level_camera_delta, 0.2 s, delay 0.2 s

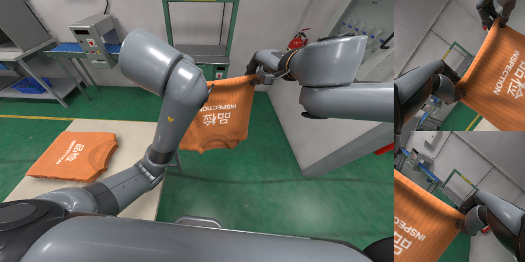R 180 239 401, -7 92 40, -16 -40 90, 3, tips 12 39 122, 24 57 124, 6 60 126, -13 51 121. L -40 238 367, -11 91 40, -32 35 -88, 2, tips 19 -36 123, 24 -56 126, 6 -55 126, -13 -48 121. Base. Head 5 52. Camera 682, 0 79 62, 100 0 0

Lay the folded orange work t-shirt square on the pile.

R501501502500500500497t509525489i498484493m500488494r500500500 L500501502500500500498t502471487i498521490m500512494r500500500 B608500501 E499500
